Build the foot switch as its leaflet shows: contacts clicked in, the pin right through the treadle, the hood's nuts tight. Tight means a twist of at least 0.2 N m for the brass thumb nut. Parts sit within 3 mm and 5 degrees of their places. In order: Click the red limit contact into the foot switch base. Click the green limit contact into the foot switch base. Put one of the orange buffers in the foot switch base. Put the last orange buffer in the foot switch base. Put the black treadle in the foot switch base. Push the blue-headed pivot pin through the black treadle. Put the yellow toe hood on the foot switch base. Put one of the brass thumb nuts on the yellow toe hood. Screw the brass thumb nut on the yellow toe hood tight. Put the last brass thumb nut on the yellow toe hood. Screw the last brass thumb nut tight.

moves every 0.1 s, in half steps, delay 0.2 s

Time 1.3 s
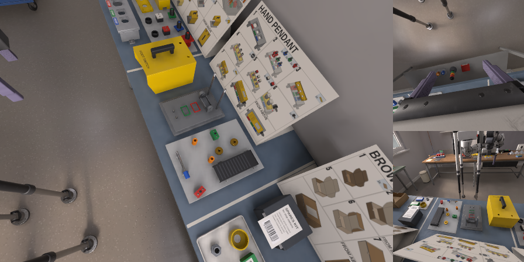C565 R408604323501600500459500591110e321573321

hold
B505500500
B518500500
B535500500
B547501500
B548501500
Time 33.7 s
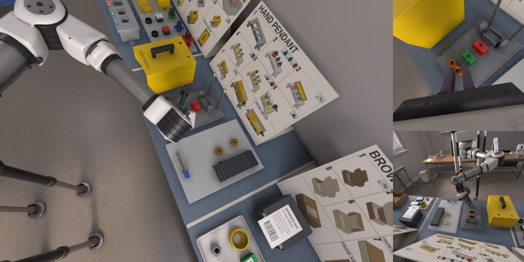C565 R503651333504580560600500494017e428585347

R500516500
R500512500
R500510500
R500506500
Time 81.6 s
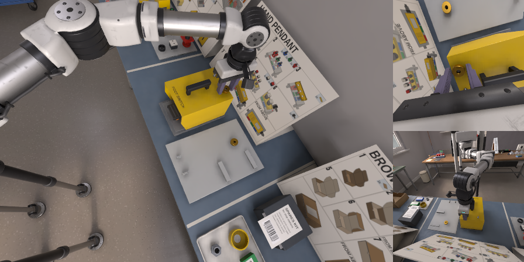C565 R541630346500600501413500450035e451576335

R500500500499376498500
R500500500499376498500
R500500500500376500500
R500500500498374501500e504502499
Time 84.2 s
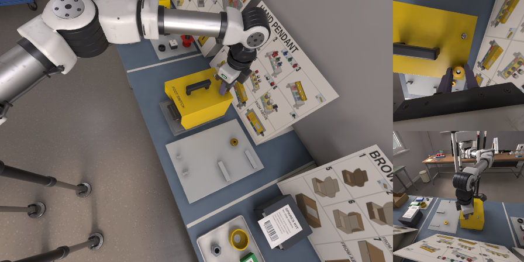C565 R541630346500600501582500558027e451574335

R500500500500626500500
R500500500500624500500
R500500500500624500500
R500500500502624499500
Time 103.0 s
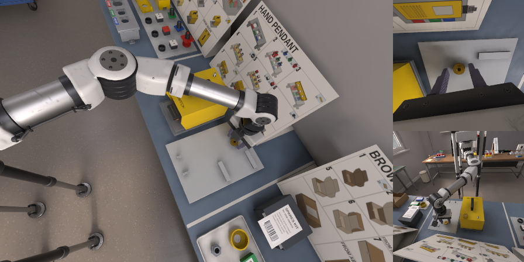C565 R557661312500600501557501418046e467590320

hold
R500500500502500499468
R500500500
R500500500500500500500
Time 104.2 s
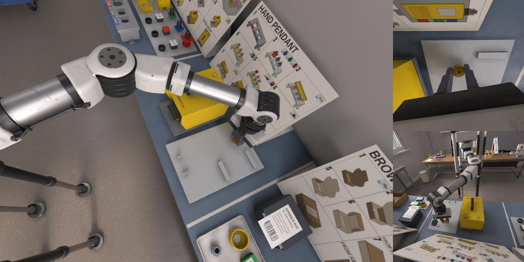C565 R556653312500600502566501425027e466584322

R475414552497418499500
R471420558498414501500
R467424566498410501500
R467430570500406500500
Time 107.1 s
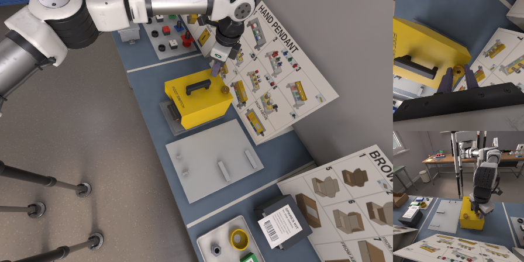C565 R533627362500600501541500591027e445572338

R500512500
hold
hold
hold
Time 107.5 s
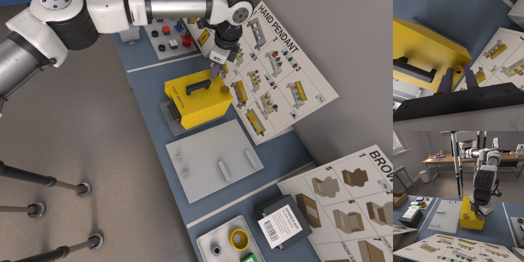C565 R533629362500600501541499591027e445573339

R500502500500548500500
R500502500500598500500
R499502498500622500500
R499502498500624500500
R499502498500624500500
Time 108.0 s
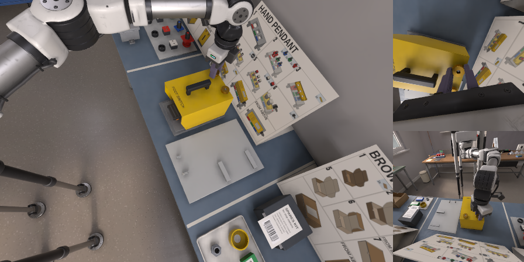C565 R533629362500600501568500573027e446574338

R499502498502624499500
R499502498502624499500
R499502498500624500500
R497502499500624500500
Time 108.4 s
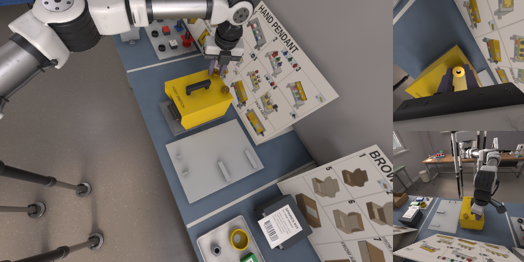C565 R533630362500600501600500494027e446574338

R497502499500624500500
R497502499501624502500
R497502499501624502500
R497502499501624502500
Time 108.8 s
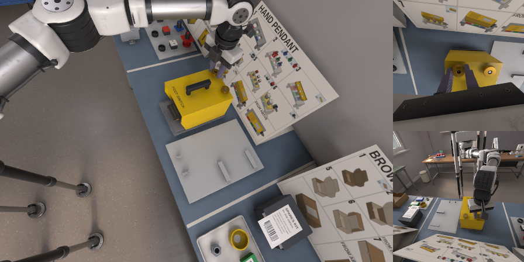C565 R534630362500600501559500419027e445575339

R497502499501624502500
R497502499502624499500
R497502499502624499500
R496502501502624499500
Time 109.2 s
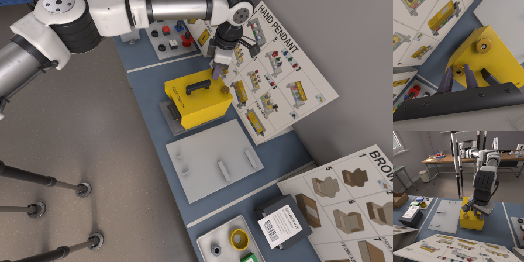C565 R534630362500600500464500407027e446575339

R496502501501624502500
R498502501503624501500
R498502501502624499500
R498502501500624500500
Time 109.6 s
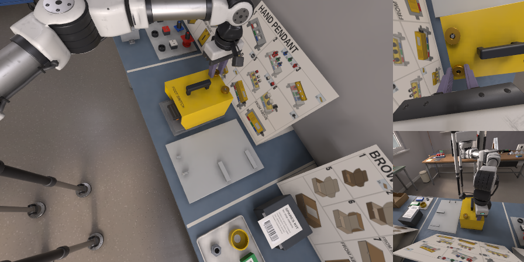C565 R534630361500600500409500459027e446575339

R498502501500624500500
R498502501500624500500
R498502501500618500510
R498502501502586499508
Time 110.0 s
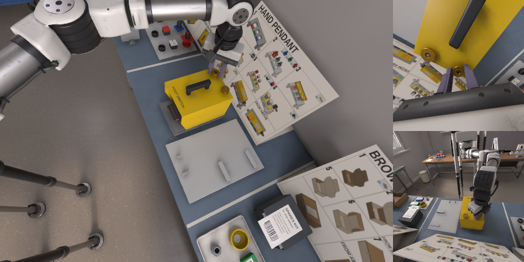C565 R533630361500600500416500555027e446576339

R500502500502550499500
R500502500500522500500
hold
hold
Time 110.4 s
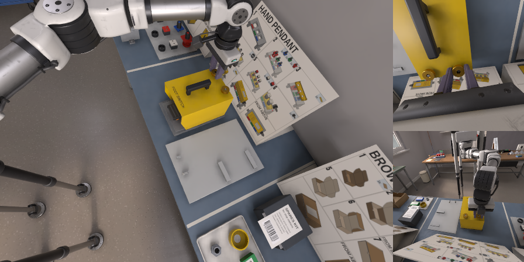C565 R533630362500600501456500590034e445576339

hold
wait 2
R500500500500452500500
R500500500500402500500
R500500500500376500500
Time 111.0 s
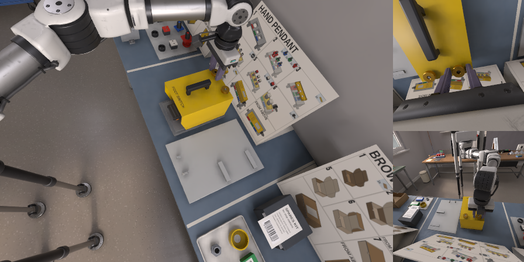C565 R533630362500600500457500590035e445576339

R500500500498376501500
R500500500498376501500
R500500500500376500500
R500500500500374500500e498504501
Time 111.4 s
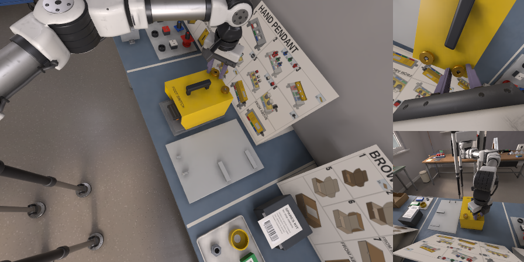C565 R533630362500600501406500534035e445576339

R500500500500374500500
R500500500498376501500
R500500500500376500500
R500500500500376500500
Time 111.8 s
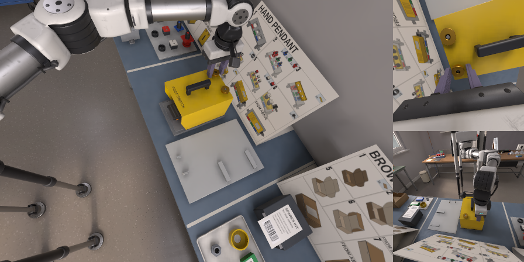C565 R533630362500600501415500448035e446576339

R500500500500376500500
R500500500499374498500
R500500500499374498500
R498500501500376500500
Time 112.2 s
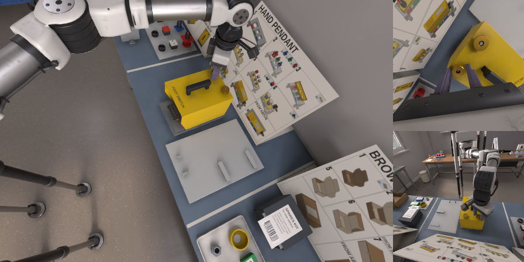C565 R533630362499600501498501400035e446575339

R500500500498376501500
R500500500500376500500
R501500502500376500500e500504500
R500500500500376500500
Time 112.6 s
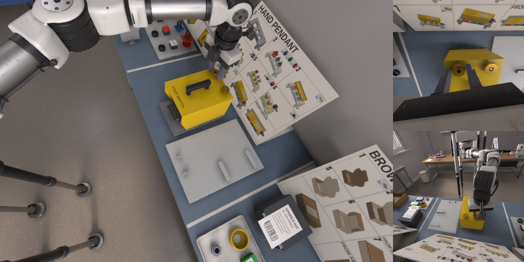C565 R533630362500600500577500436035e445574339

R500500500500374500500
R500500500500374500500
R500500500498376501500
R500500500498376501500
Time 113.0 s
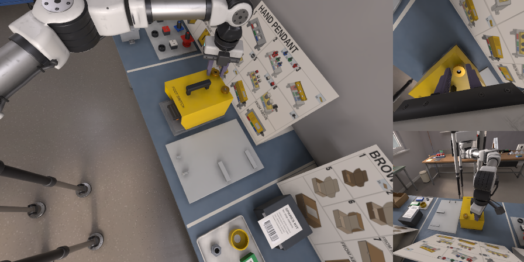C565 R533630362500600501600500508035e445575339

R500500500500380500465
R500500500500400500500
R500500500500426500500
R500500500500460500500
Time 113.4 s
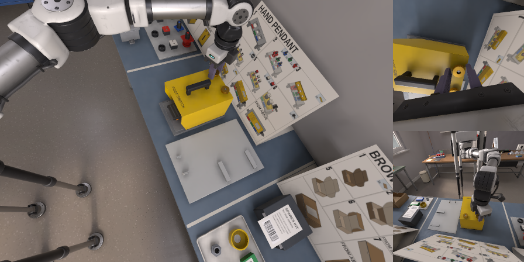C565 R533630362500600501557500582035e446574339

R500500500500486500500
hold
hold
hold
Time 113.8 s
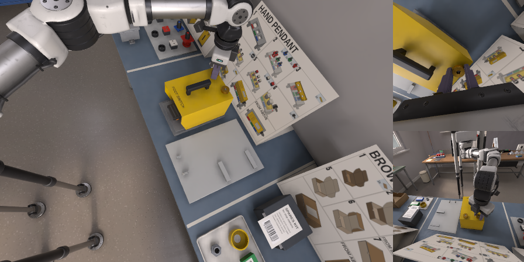C565 R533630362500600501525499597027e445573339

hold
R500500500500550500500
R500500500500600500500
R500500500500622500500
R499500498502624499500
R499500498502624499500
